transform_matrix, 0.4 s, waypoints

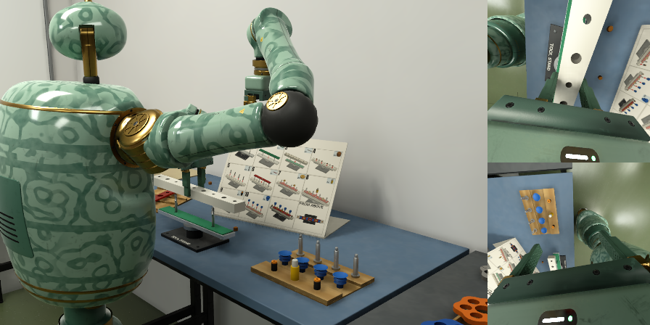R 288 -338 387, 0 0 -100, -99 -17 0, 110. L 403 87 147, 0 0 -100, 100 0 0, 40. Base. Camera -510 -1134 586, 66 72 -23, 74 -67 -1
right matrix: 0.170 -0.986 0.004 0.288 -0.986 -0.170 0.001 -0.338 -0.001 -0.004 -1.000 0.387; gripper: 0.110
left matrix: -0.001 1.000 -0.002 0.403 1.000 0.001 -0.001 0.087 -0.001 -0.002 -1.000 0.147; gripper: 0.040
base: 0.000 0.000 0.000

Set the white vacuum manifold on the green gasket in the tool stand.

right matrix: 0.169 -0.986 0.007 0.287 -0.986 -0.169 0.002 -0.338 0.000 -0.007 -1.000 0.387
left matrix: 0.011 1.000 -0.009 0.395 1.000 -0.011 0.002 0.080 0.002 -0.009 -1.000 0.137; gripper: 0.030
base: 0.000 0.000 0.001
